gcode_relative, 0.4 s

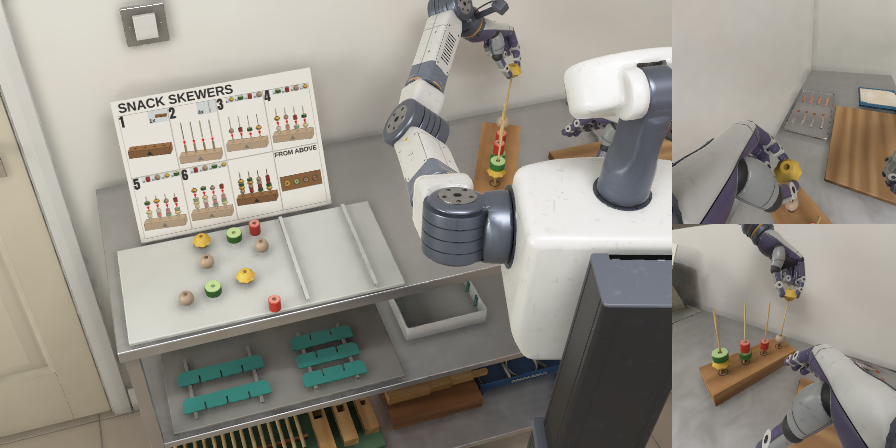R 535 -93 153, -3 48 -88, 94 32 14, 96, tips 15 -12 123, 21 106 124, 4 106 125, -13 107 122, -28 104 102. L 726 37 229, -27 -42 -87, -84 55 0, 13, tips 15 -28 124, 15 -68 125, 7 -44 67, -10 -42 59, -22 -41 53. Base. Camera -840 372 1261, 72 3 -69, 2 -100 -1

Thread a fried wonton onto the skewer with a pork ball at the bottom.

T2 G91 G1 X-0.4 Y-0.9 Z-11.0 A0.0 B0.0 C0.0 S0.0
